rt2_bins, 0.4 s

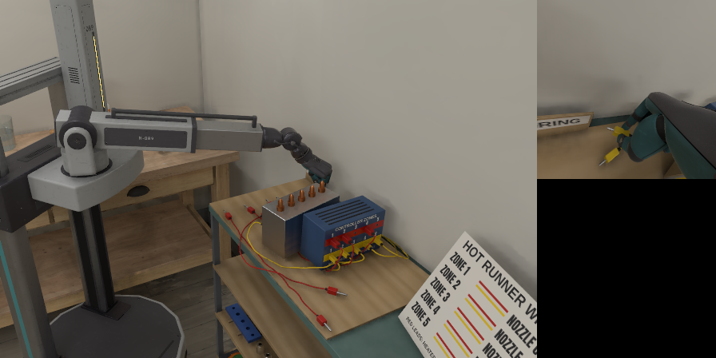R 709 456 931, -4 20 -98, 98 20 0, 0, tips 15 39 121, 16 60 122, 7 32 70, -8 28 64, -17 30 56. Base. Camera 1206 -1182 1884, -35 80 -48, 92 40 1

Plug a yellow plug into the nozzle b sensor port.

0 114 121 136 129 128 75 254 127 127 128 128 128 127 128 128 128 128 128 128 128 128 128 128 128 128
